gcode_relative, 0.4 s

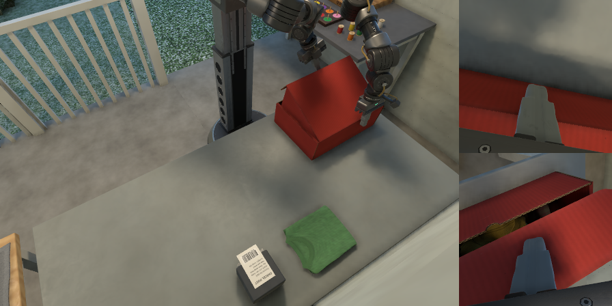R 380 139 998, 26 36 -90, 3 93 38, 0. L 682 149 905, 17 -6 -98, 0 -100 6, 0. Base. Camera 1047 -690 1777, -51 27 -82, 52 85 -5

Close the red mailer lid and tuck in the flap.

T1 G91 G1 X-0.4 Y0.1 Z-0.1 A0.0 B0.0 C0.0 S3.1
T2 G91 G1 X-1.8 Y-0.7 Z-12.6
